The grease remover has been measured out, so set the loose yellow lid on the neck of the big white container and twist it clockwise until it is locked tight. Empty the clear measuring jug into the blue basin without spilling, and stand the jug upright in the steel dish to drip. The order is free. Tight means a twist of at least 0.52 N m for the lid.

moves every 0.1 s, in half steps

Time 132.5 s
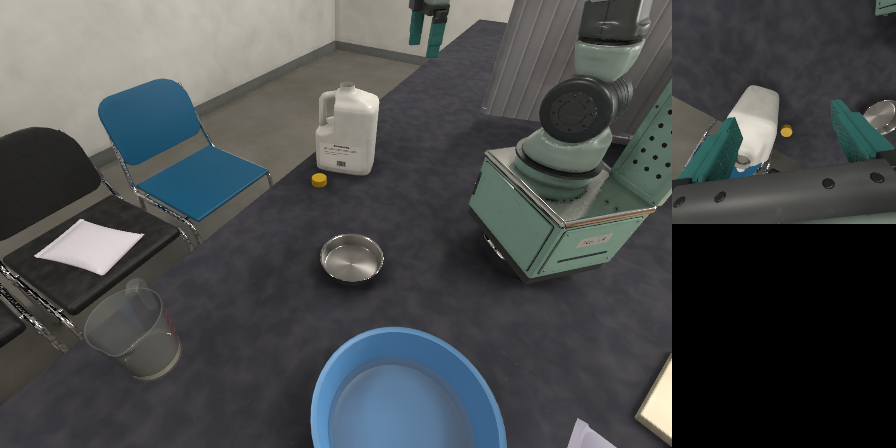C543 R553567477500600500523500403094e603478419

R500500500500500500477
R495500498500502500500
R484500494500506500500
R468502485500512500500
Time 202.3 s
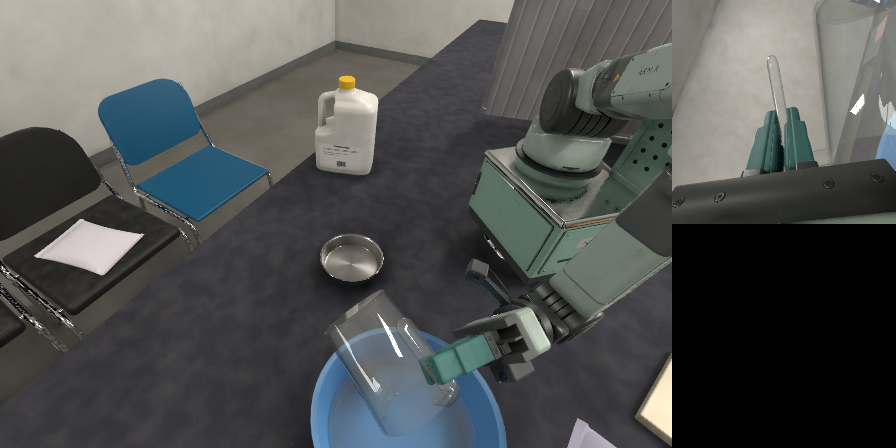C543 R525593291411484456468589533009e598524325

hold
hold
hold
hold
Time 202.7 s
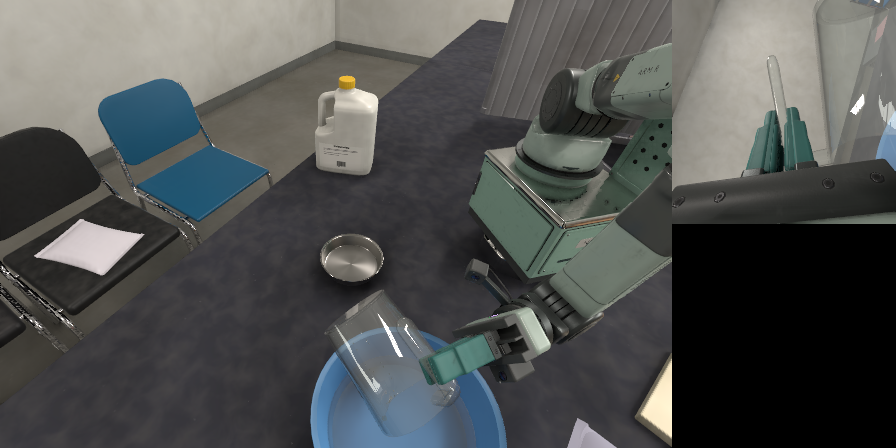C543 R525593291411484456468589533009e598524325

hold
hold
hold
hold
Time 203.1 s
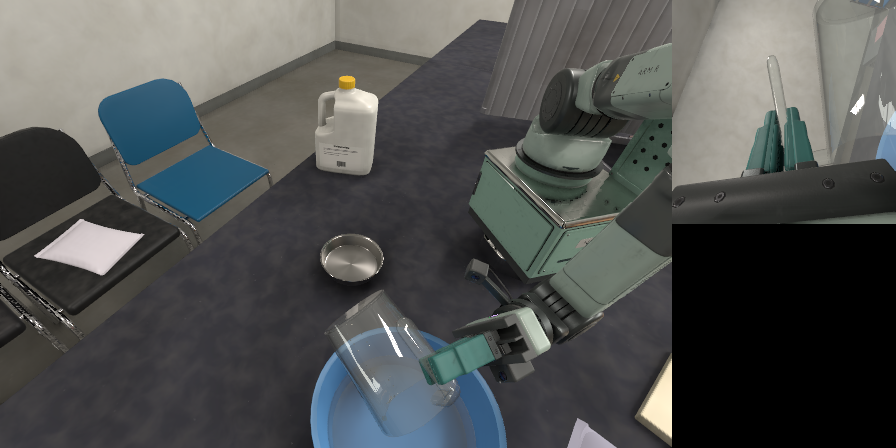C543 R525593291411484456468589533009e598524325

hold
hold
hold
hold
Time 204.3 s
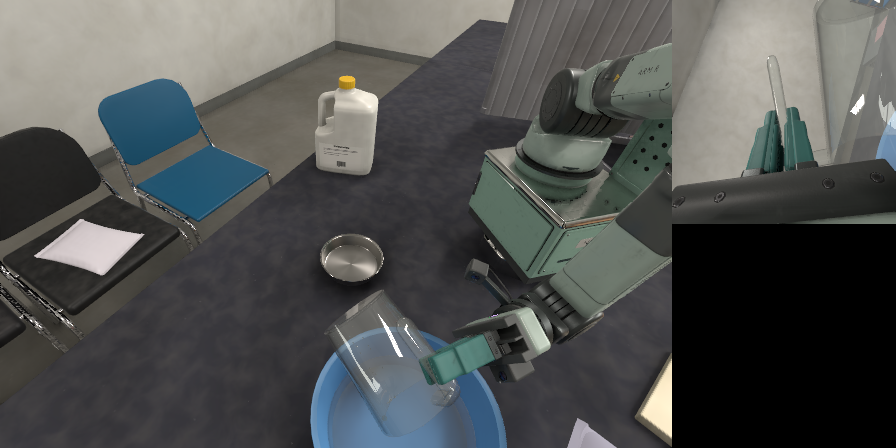C543 R525593291411484456468589533009e598524325

hold
hold
hold
R495496504497500499500
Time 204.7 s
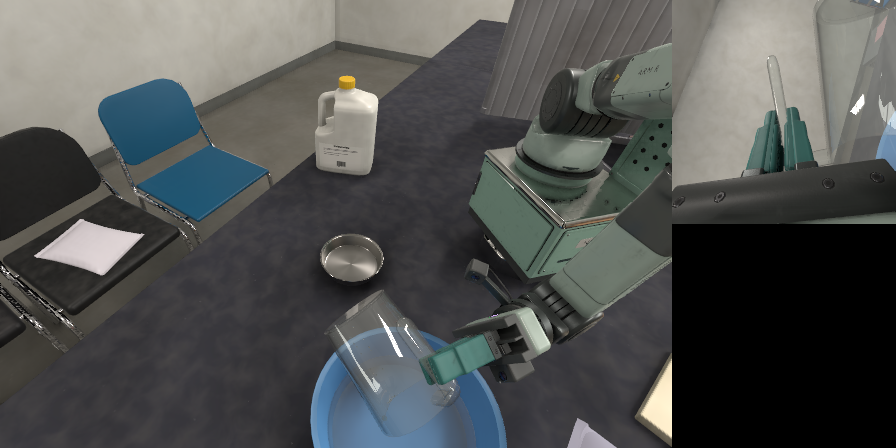C543 R525593291411484456468589533009e598524325

R491494510494500496500
R484494518490500491500
R479494522488500488500
R473492529483500485500
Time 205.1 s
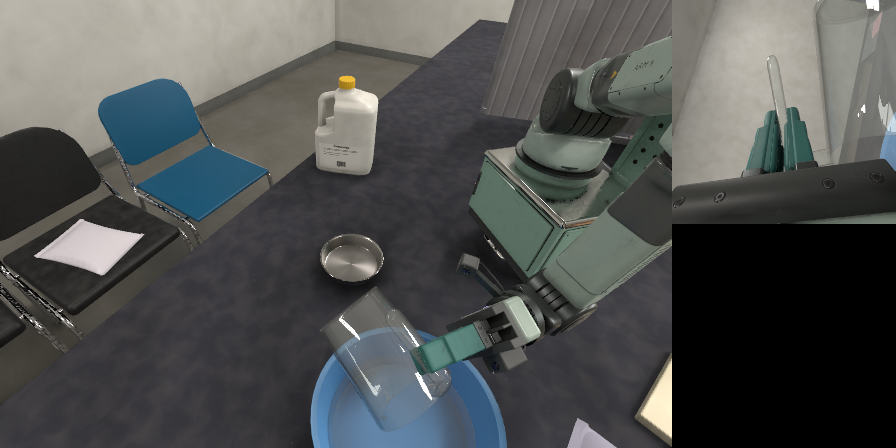C543 R522592294411487457473592527009e595521327

R470490536480500482500
R469490539476500479500
R468490537476500478500
R467492535476500478500
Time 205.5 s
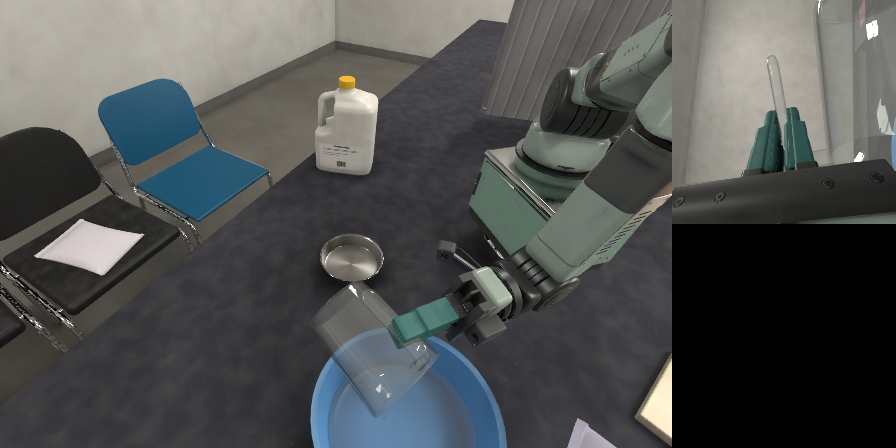C543 R516590301409493459487599512009e589515333

R465492536476500479500
R467492535476500479500
R470492536474500478500
R469492535474500478500
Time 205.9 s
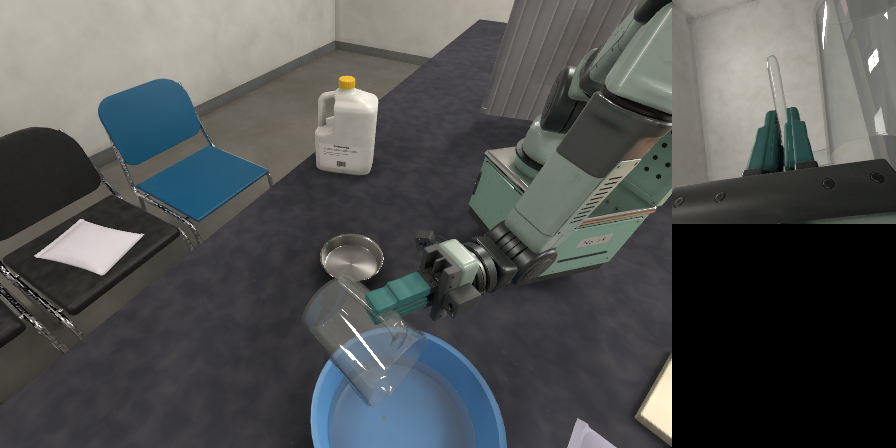C543 R509589308409500459503600494009e583510341

R470494532476500478500
R470496532476500478500
R471496534476500478500
R471498534476500479500
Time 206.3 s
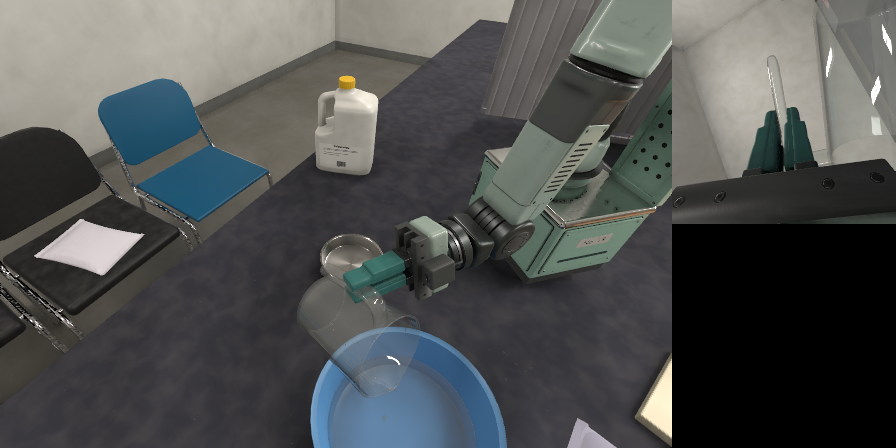C543 R503588315409508458519595476009e577505349

R473498533476500479500
R473500535476500478500
R475500539473500477500
R477502540476500478500
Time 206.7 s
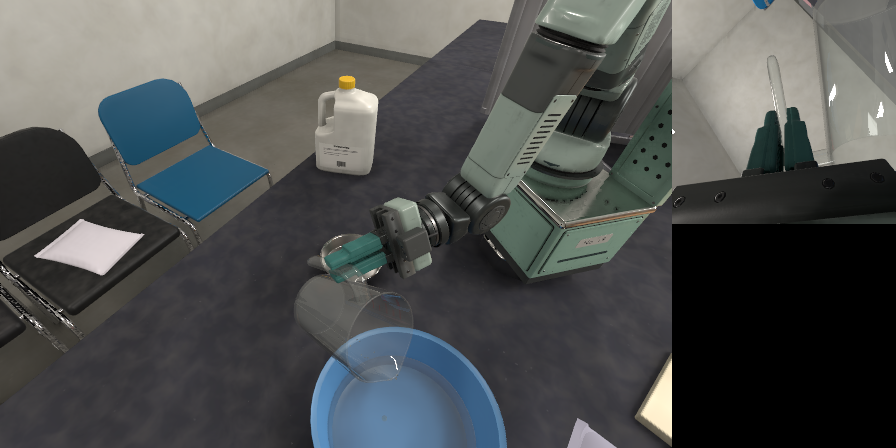C543 R497588322411515456534585460009e573502357

R480504541476500478500
R484508539476500478500
R486516540476500478500
R485522543476498478500
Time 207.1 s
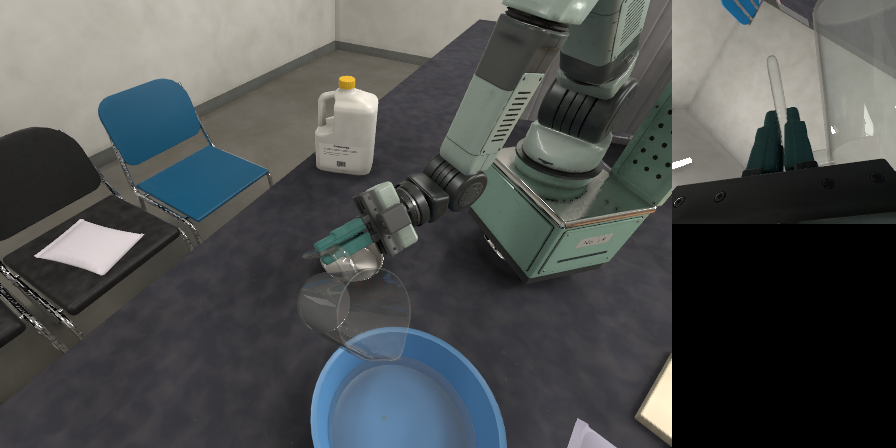C543 R494590330414521453547570446009e567500366

R485526543476498478500
R486528545474500478500
R489528546476500478500
R488530548476500478500
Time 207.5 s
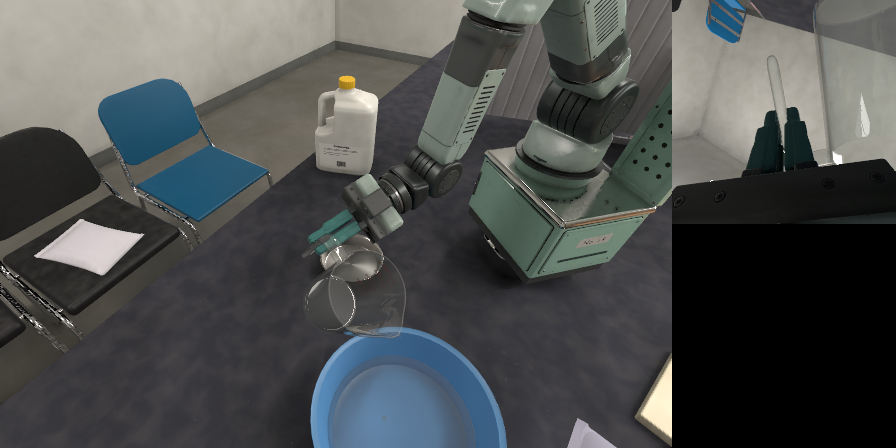C543 R491596340418526448557551435009e560502374

R488528548476498479500
R490530554476498479500
R493530561479498481500
R498528568482500484500
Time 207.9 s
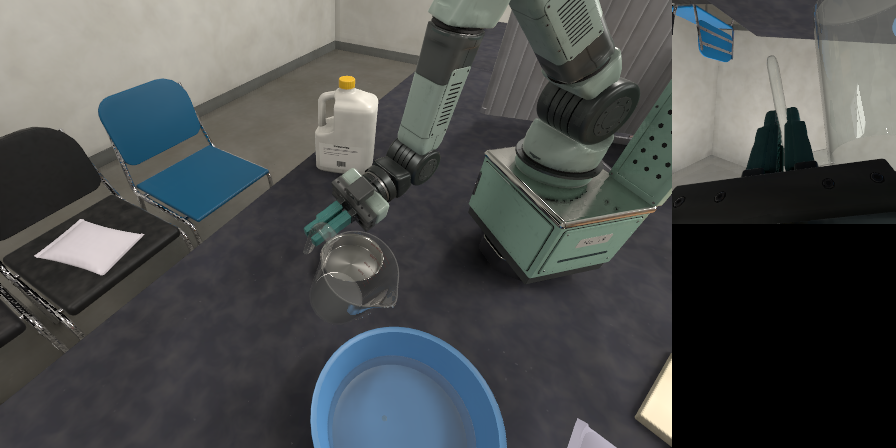C543 R489602351423529443564531429009e552505383

R501526571486500486500
R505526574488498488500
R508524570488498488500
R508524572488498488500
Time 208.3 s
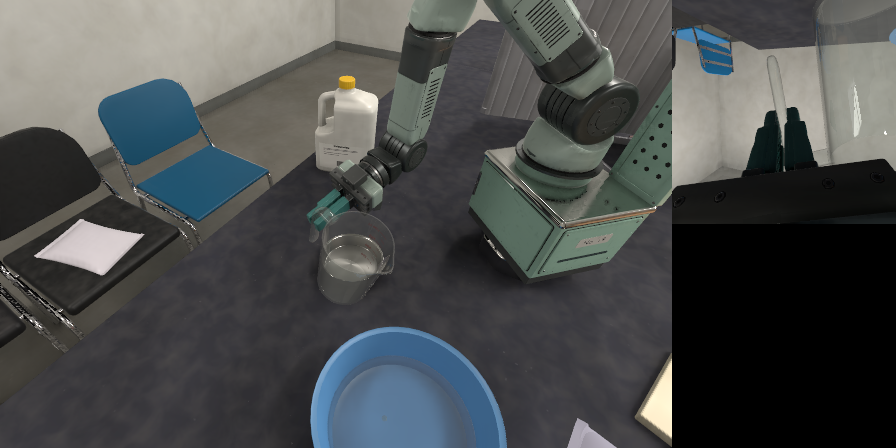C543 R489607365426531440567518428009e546509394

R508524572489498489500
R508524572489498489500
R507526575488500488500
R506530571488500488500
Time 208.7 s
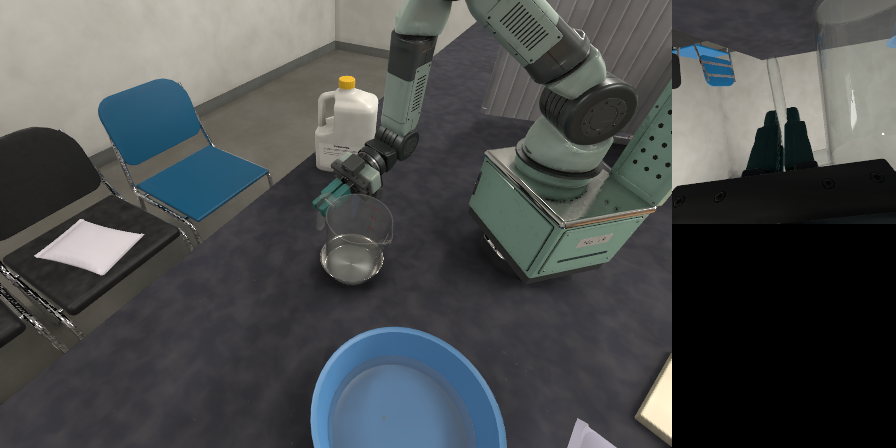C543 R491612380430532437568507427009e542513406

R505532565489498489500
R504538561491500493500
R501542556494500496500
R499540544
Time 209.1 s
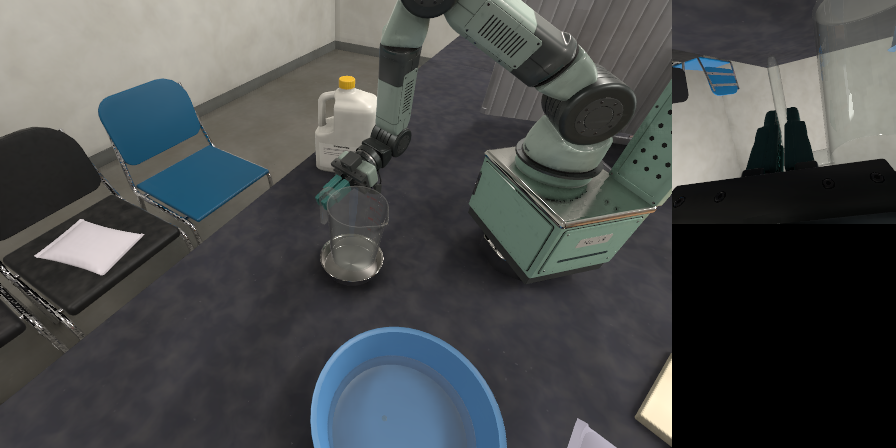C543 R492620393432532434569499428009e537521416

R497532536
R498524527
R499516518
R499508509
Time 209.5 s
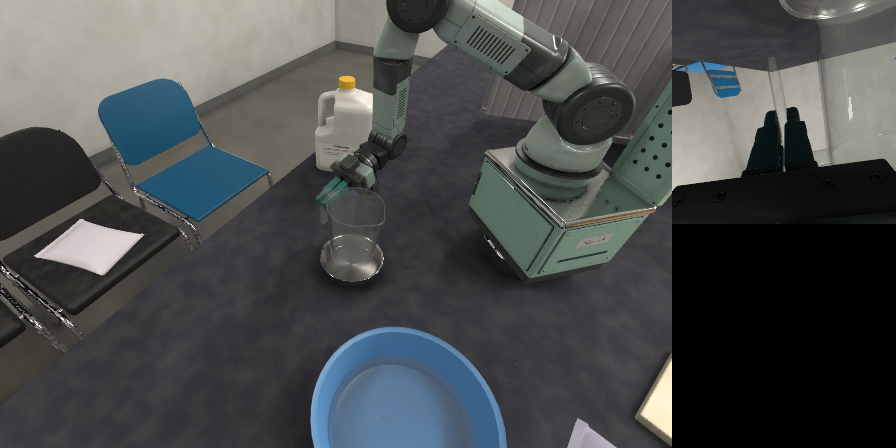C543 R491625399432532434569499428009e535527420

hold
hold
hold
R499504498
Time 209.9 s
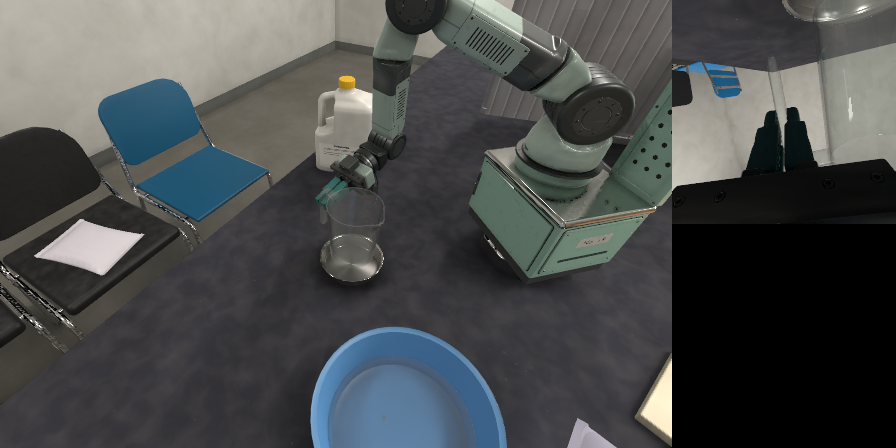C543 R491626399432532434569499428009e535527421

R499510498
R499518498
R499524498
R499526498e487526495
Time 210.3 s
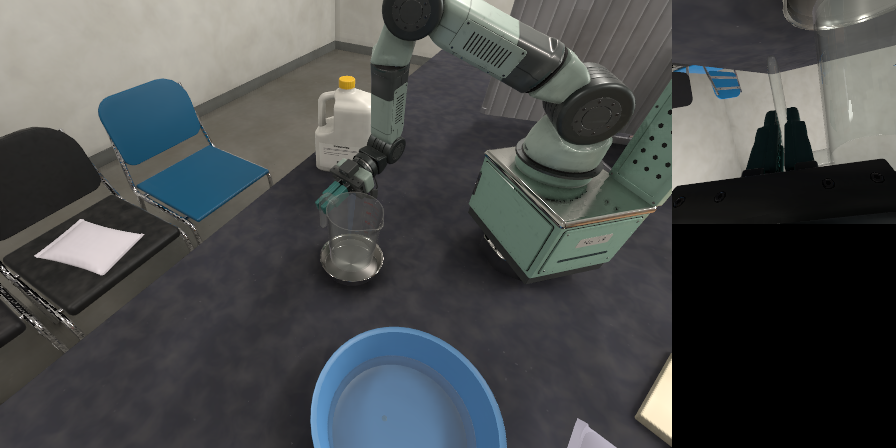C543 R491629399432532434569499428009e533531421

R501528497e487528495
R499528498
R499528498
R499520498
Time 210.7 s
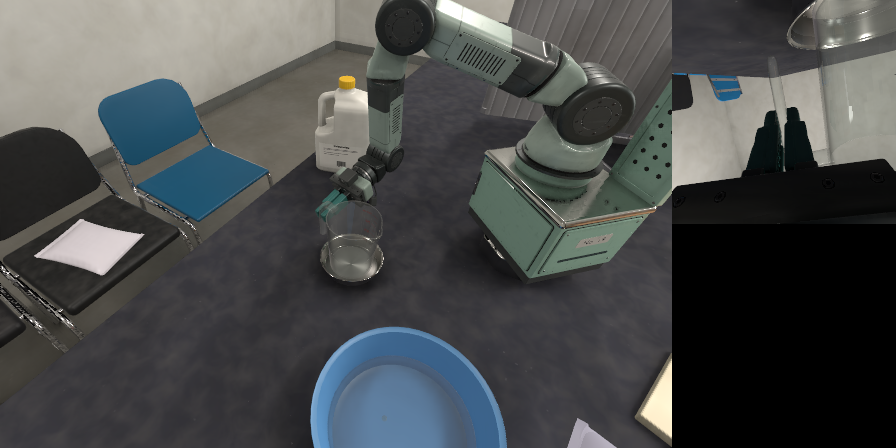C543 R491635399432532434569499428009e531536420

R499512498499500498500
R500506500
hold
hold
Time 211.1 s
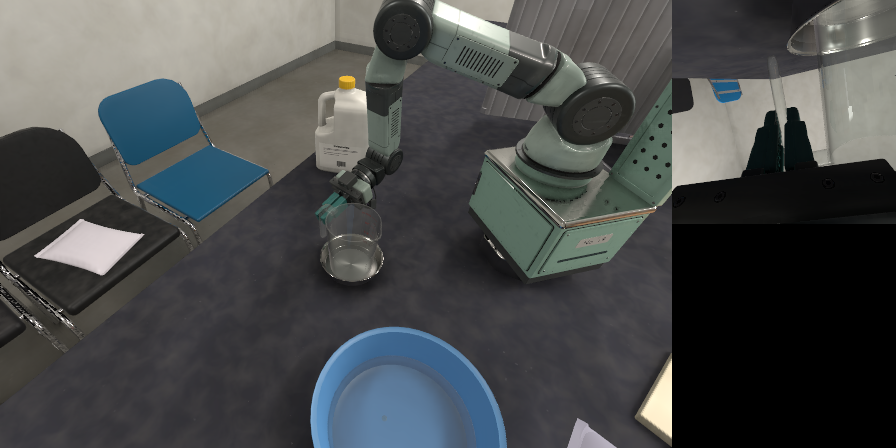C543 R491636399432531434569497428009e530538421

hold
hold
R502504499
R502506499
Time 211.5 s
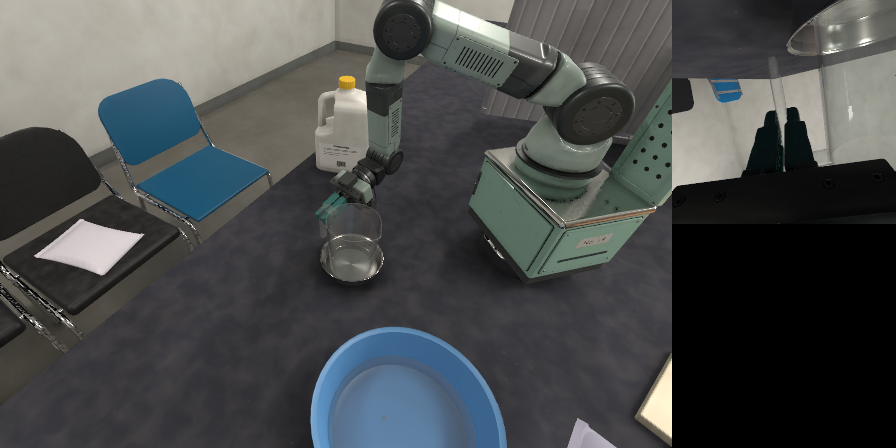C543 R491636398432531434569497428009e530538421

R500508500
R500500500500500500500
R500498500502500499500
hold
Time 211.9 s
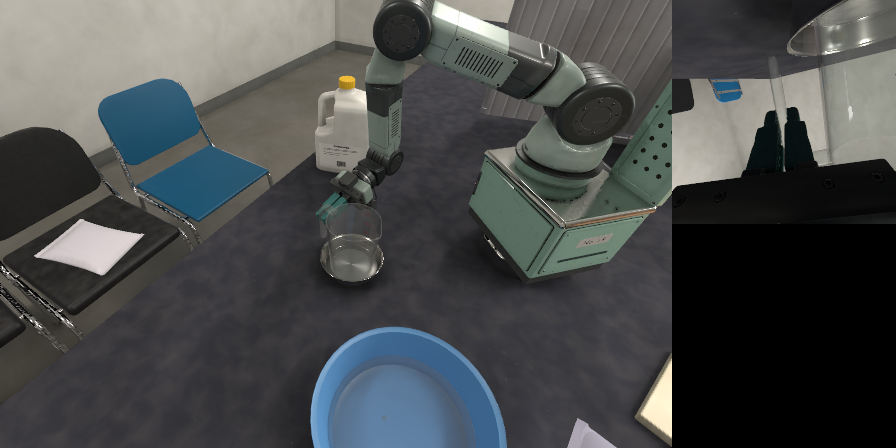C543 R491636399432531434569497428009e530538421

R499500498
hold
hold
hold
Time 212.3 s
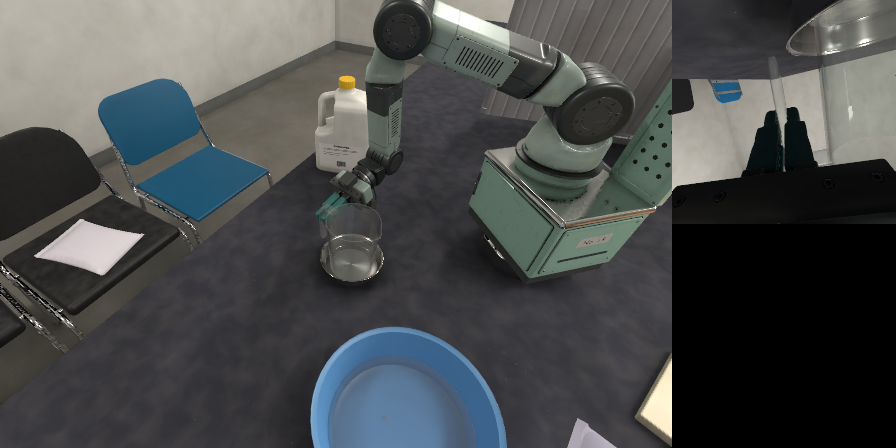C543 R491636398432531434569497428009e530538421

R500500500503500501500
hold
hold
hold
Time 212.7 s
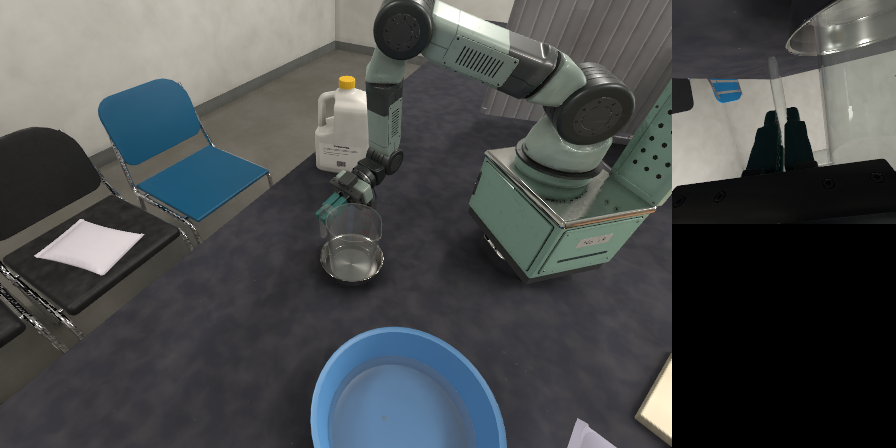C543 R491636398432531434569497428009e530538421

hold
hold
hold
hold
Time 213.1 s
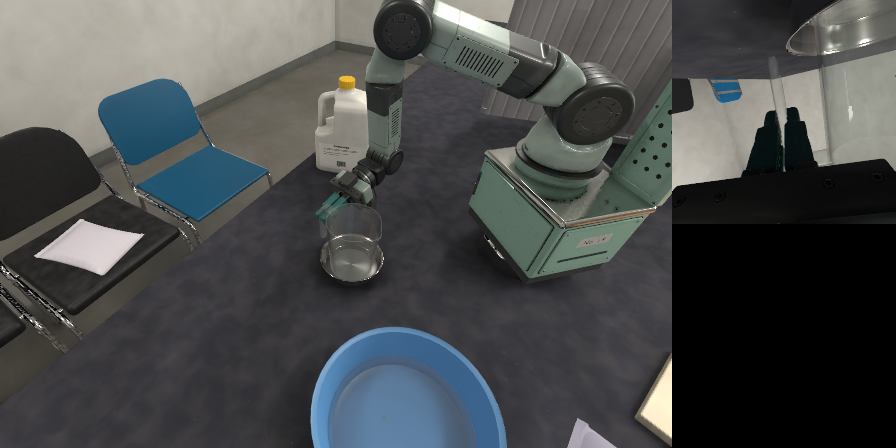C543 R491636398432531434569497428009e530538421

hold
R501500502
R502500504
R502500506
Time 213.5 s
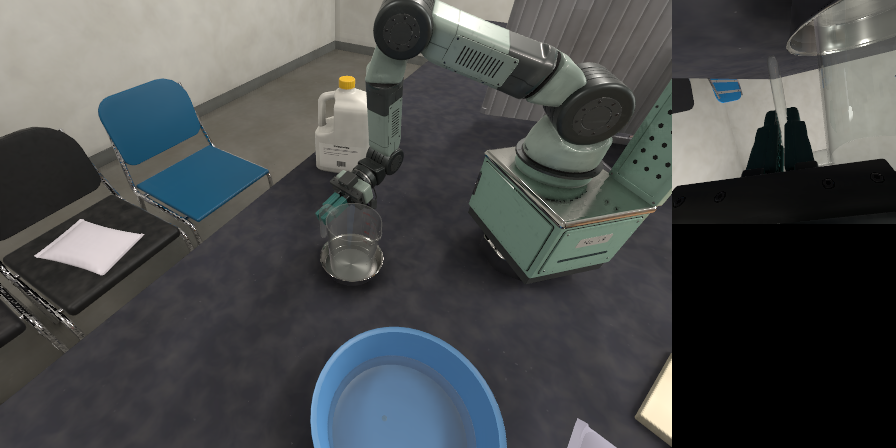C543 R491636399432531434569497428009e530538421

hold
R501502502
hold
hold
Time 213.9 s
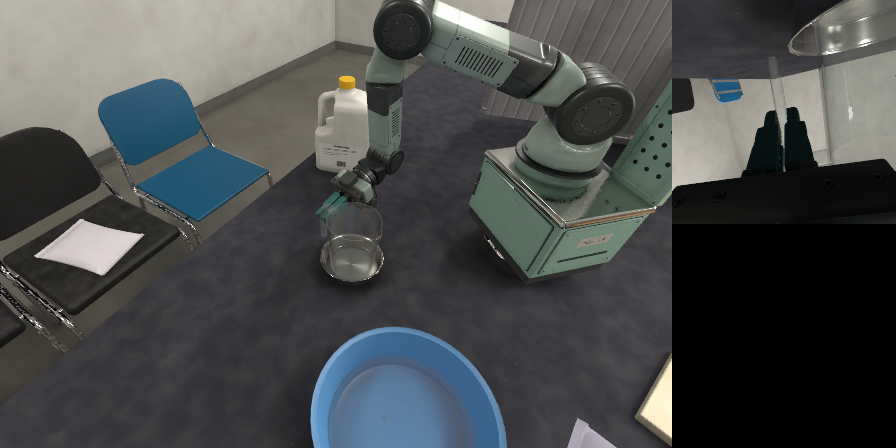C543 R491636399432531434569497428009e530538422

hold
hold
R500502500503500501521
hold
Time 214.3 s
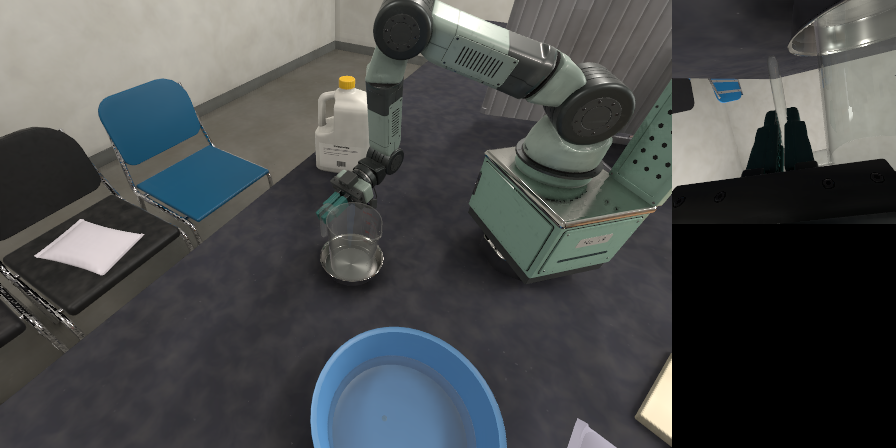C543 R491636399432531434569497428009e530538422

hold
hold
hold
hold
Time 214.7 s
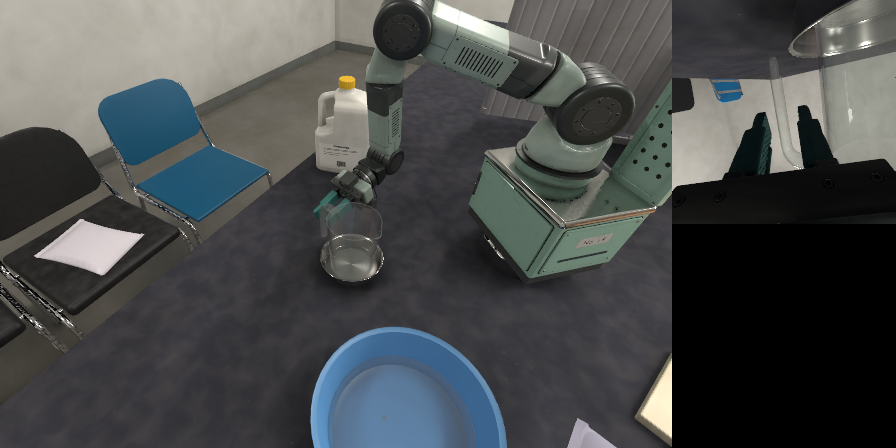C543 R491637399432532434569498428030e530538421

hold
hold
R504498505
R510498509
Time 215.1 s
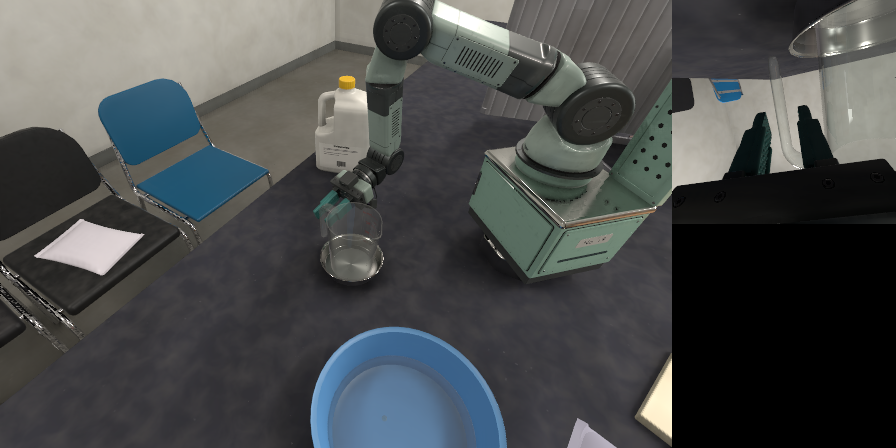C543 R491637399432532434569498428030e530538421

R518496516
R526494522
R532488530
R535480533
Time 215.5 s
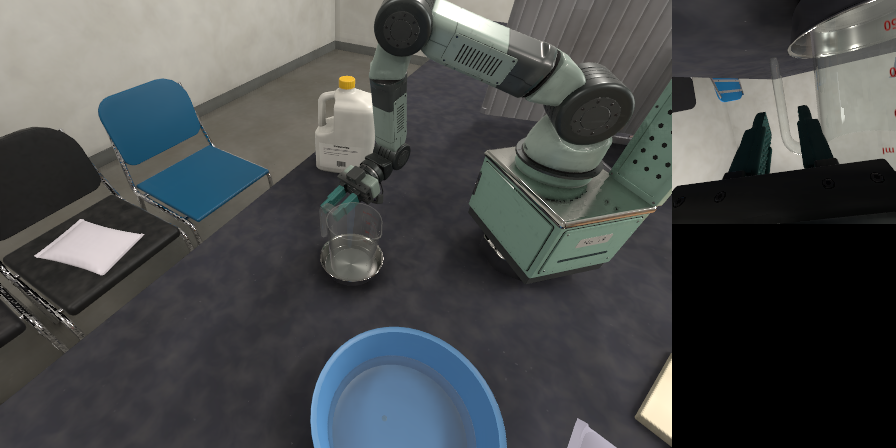C543 R496635404432532434569498427030e532537425

R529470533
R523464534
R513460527
R508458525
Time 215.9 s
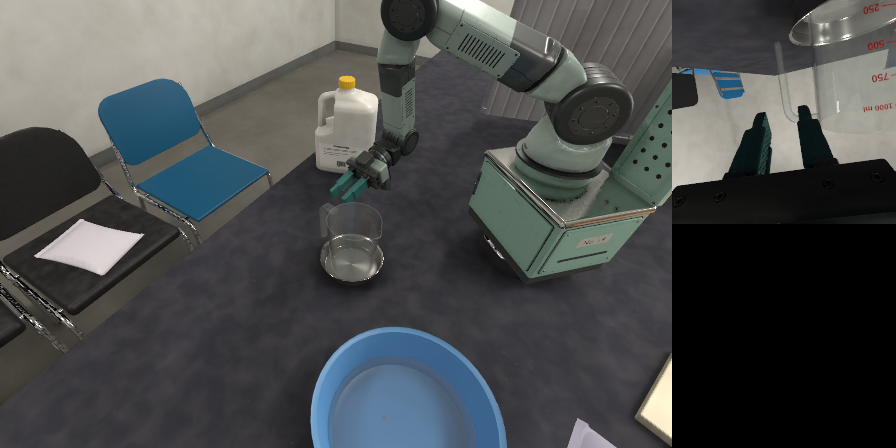C543 R501628410432532434569498427030e535531428

R501454523500502500500
R498452522500504500500e521456493
R495448519500508500500
R494448516500510500500
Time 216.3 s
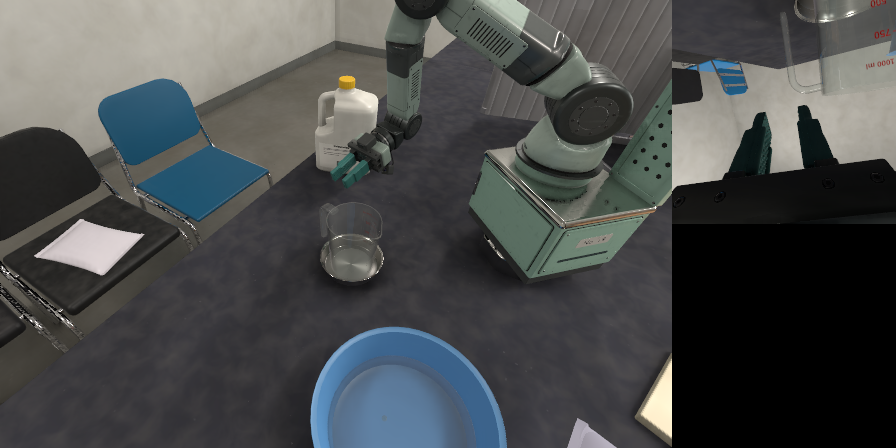C543 R501618415430532437567498425030e540522428

R490446517500510500500
R489448515500510500500
R489454509500510500500
R490464506500508500500
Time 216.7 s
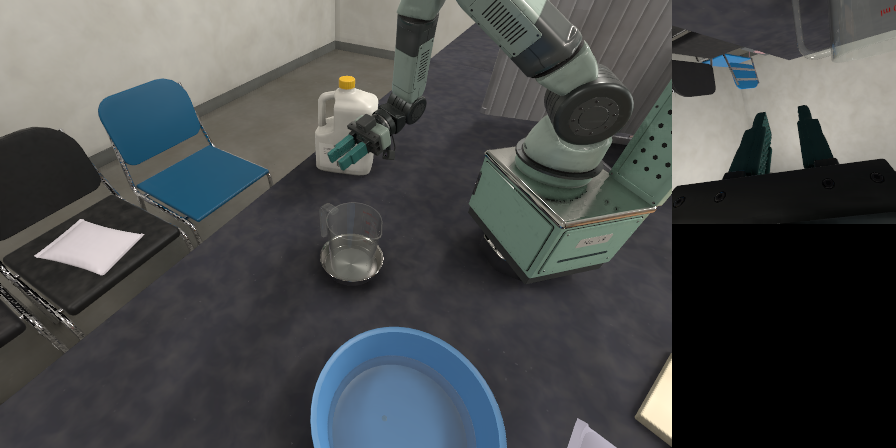C543 R499608418425532442561498421030e546512426

R489472505500506500500
R493480505
R496488502
hold
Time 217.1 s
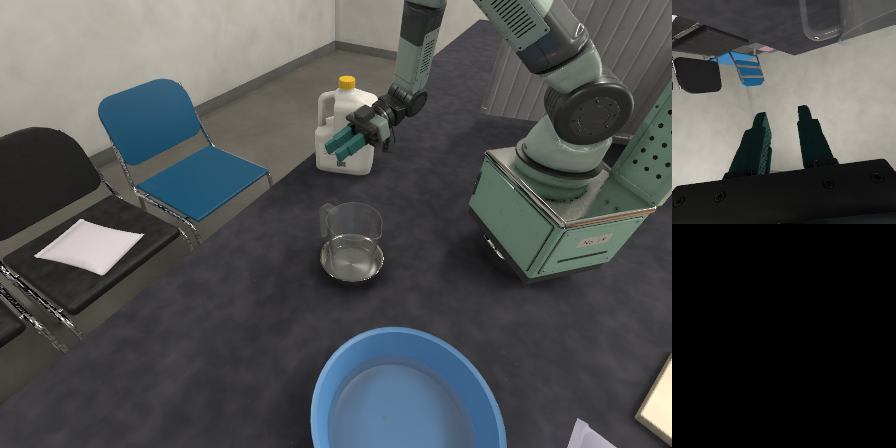C543 R498604419424532444559498419030e549508424

hold
hold
R499490503500500500540
R499478503500502500540
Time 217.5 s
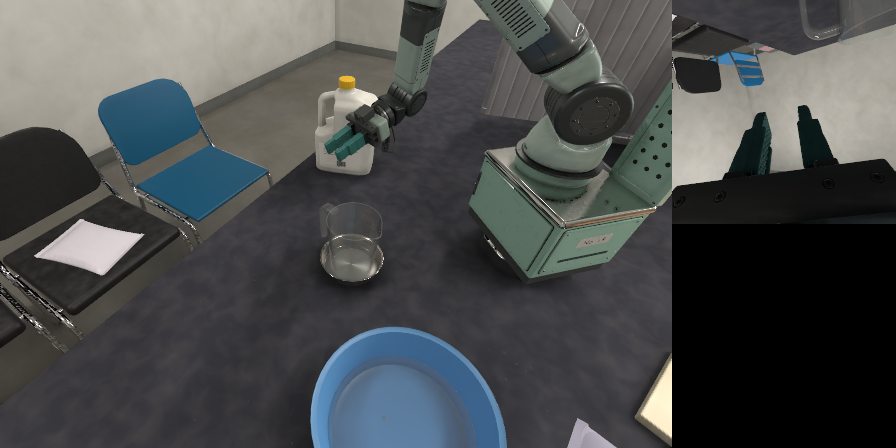C543 R497603419424532444559498419034e549507424

R498460505500502500540
R498450505500500500540
R496440506500498500531
R496440506
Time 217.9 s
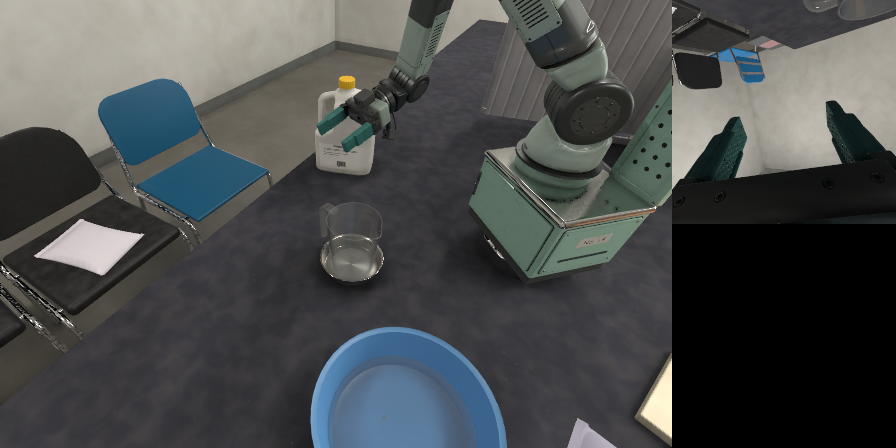C543 R497593420423532444558498419092e556500422

R499452507500500500500
R502468506
R502484504
hold
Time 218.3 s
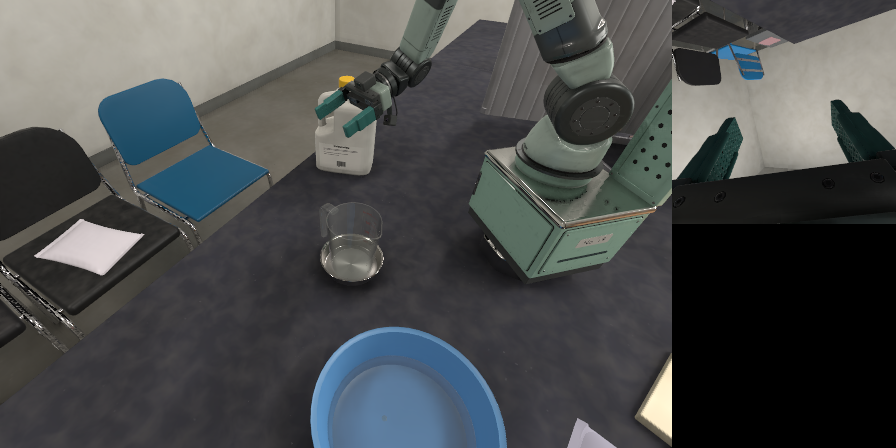C543 R497586421423532444558498419094e562495421

hold
hold
hold
hold
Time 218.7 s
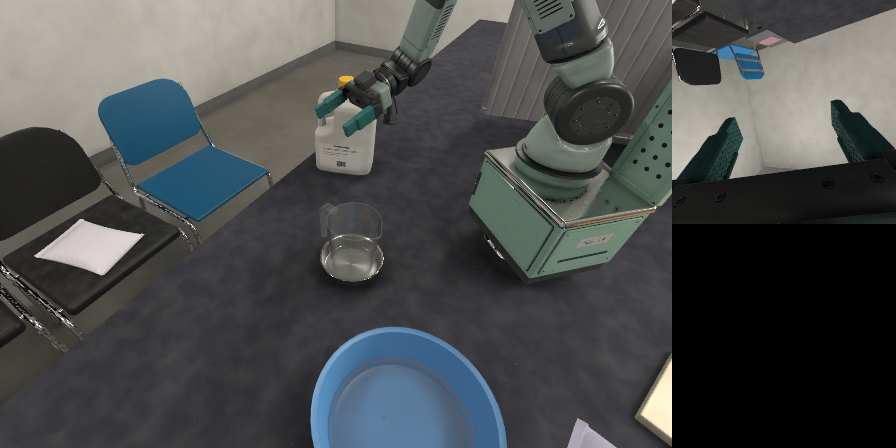C543 R497586421423532444558498419094e562495421

hold
hold
hold
hold
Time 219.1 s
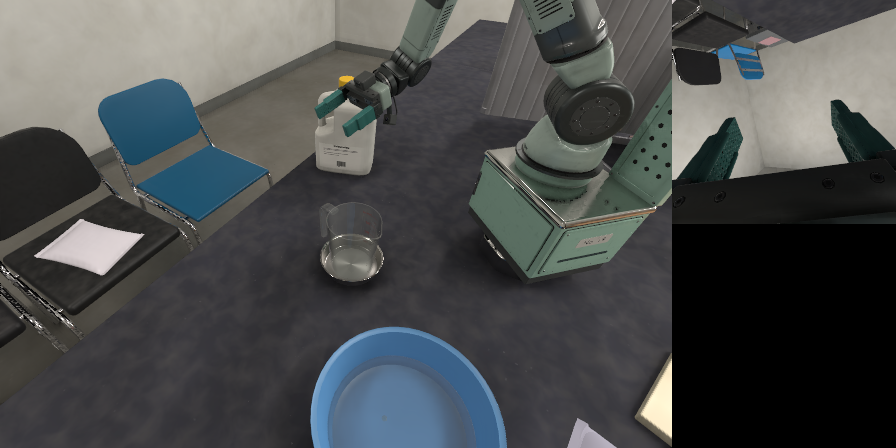C543 R497586421423532444558498419094e562495421

hold
hold
hold
hold
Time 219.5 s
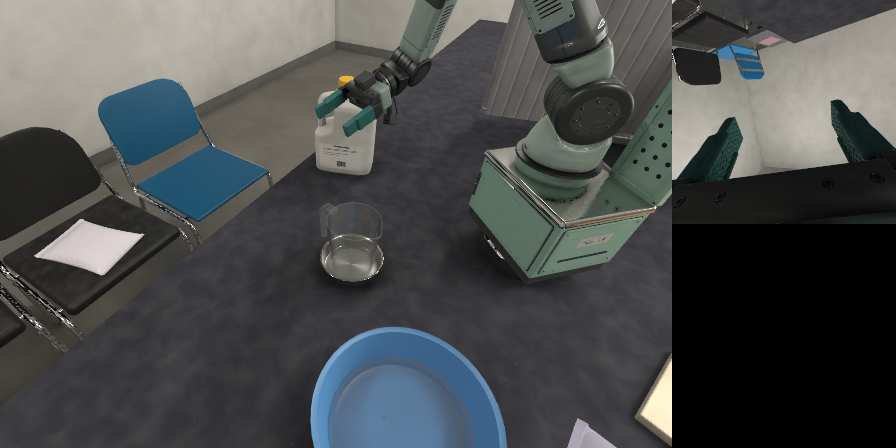C543 R497586421423532444558498419094e562495421

hold
hold
hold
hold
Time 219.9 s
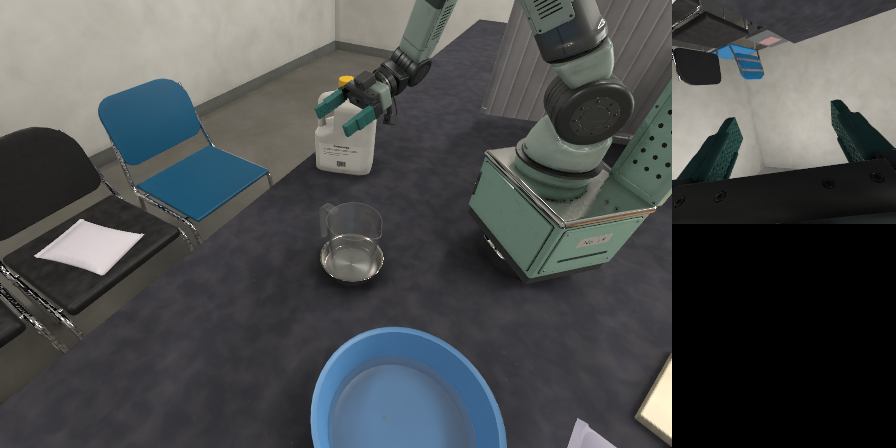C543 R497586421423532444558498419094e562495421

done
